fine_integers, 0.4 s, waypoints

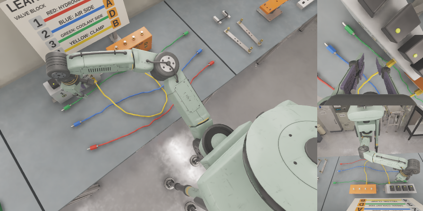R 762 266 91, 5 -6 -100, 70 -71 8, 32. Base. Camera 313 264 902, 22 -26 -94, -63 -78 7
76203,26616,9058,28383,11644,391,3204,0,0,0

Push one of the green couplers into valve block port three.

77068,32532,7809,24699,17685,1111,3208,3,-2,0
